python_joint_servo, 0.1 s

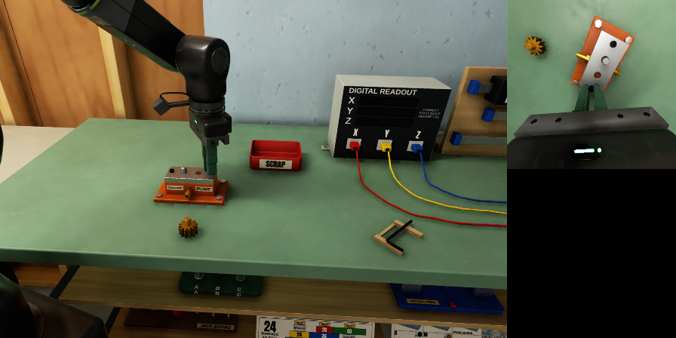R joints 12 30 94 0 56 -148, 481 -155 69, 0 0 -100, 69 72 0, 9. Torso joints 439. Camera -69 -455 415, 82 30 -49, 35 -94 2
arm.servo_j([0.208, 0.527, 1.641, 0.003, 0.973, -2.589])
arm.gripper.move(0.009)
torso.move(0.439)

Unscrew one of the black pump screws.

arm.servo_j([0.208, 0.525, 1.639, 0.003, 0.978, -2.590])
arm.gripper.move(0.007)
